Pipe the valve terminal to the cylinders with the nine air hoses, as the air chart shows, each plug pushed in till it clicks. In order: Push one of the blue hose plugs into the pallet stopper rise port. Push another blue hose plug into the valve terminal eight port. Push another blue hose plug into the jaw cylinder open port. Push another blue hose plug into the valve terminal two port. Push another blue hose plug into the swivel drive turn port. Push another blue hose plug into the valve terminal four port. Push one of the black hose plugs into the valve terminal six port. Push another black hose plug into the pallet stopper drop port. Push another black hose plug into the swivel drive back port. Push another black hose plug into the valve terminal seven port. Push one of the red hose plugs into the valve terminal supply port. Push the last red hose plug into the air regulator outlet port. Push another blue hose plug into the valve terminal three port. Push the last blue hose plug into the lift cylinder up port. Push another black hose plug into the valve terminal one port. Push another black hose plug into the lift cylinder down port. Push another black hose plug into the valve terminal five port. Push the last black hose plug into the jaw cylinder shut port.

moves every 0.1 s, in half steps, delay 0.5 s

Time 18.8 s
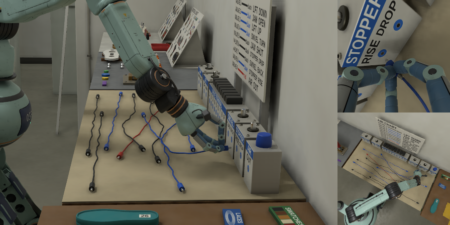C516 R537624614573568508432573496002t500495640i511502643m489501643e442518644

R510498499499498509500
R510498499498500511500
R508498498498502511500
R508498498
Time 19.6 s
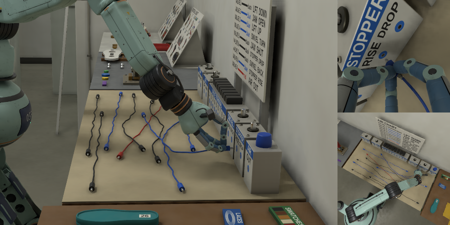C516 R538624614569572507428569495002t500495640i511502643m489501643e443519645

R506500502
R506500502
R506500502
R506500502
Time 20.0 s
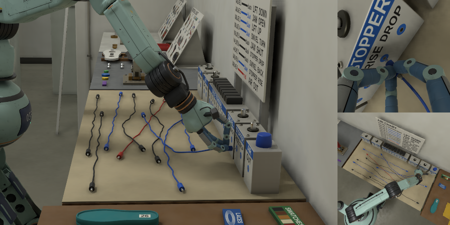C516 R540624614567573507427568495002t500495640i511502643m489501643e443520645

R508500503
R508500503
R509500501
R509502501
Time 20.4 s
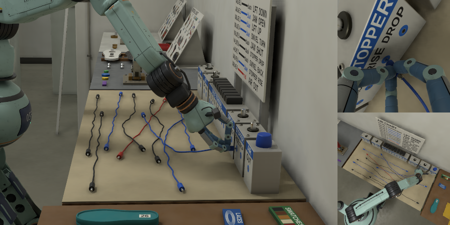C516 R541624614567574507427568495002t500495640i511502643m489502643e444520645

R511502502
hold
R511500502500500500500
R511500502
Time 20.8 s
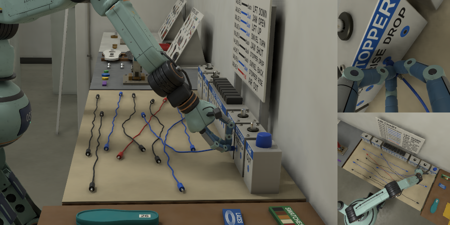C516 R541624614567574507427568495002t500495640i511502643m489502643e444521646

R511500502
hold
hold
hold
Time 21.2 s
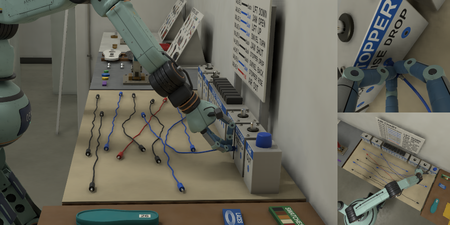C516 R542624614567574507426568495002t500496639i511502643m489502643e444521646

R511500502
hold
R512500503
hold
R512498503
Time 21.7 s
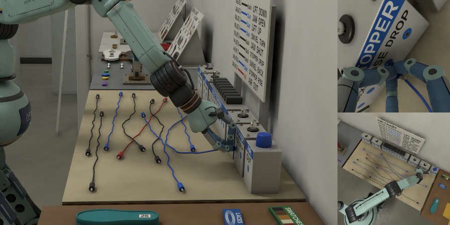C516 R542624614567574507426567495002t500496639i511502643m489503643e444522646

hold
R512500503
hold
R510500504
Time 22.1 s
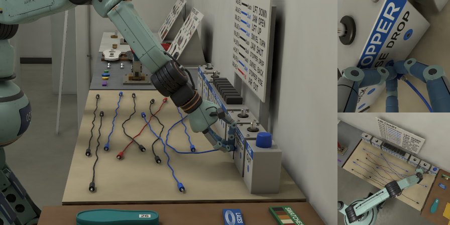C516 R543624614567574507426567495002t500497639i511502643m489503643e445522646

R510500504
hold
R508500503
hold
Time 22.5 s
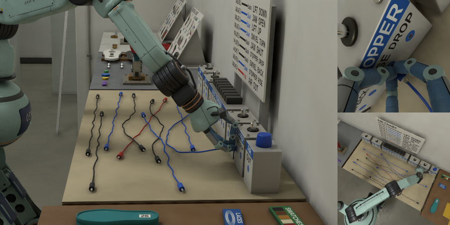C516 R544623614567574507426567495001t500497639i511502643m489503643e445523646

hold
R506500502t500503498i481493487m520492487
R502502501t500496503i489498495m511497495
R494502501500500496500t500487506i501504501m499504501
R486504500501500491500t500484507i506507503m494507503
R479504499501500487500i507509504m493509504
R479504499501500479500t500492503i507509503m493508503
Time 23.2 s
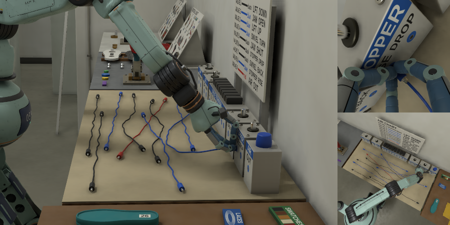C516 R544623614567574507426567495001t500497639i511502643m489503643e445523646

R484508499500500474500i503505502m497503502
R487510499501502472500t500500501i500501500m500499500
R494506498502502475500t500505498i492495497m508495497
R497502498499500478500t500504500i496497500m503498500
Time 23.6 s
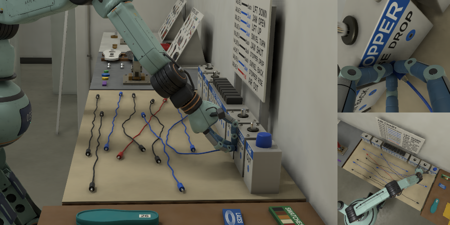C516 R543624614570571507430571495014t500484645i514505645m486506645e444521645

R498500499499500487500t500507497i491494496m509495496
Rt500499501i501500501m499501501
R502500501501500498500t500499501
Rt500501502i501500502m500500502
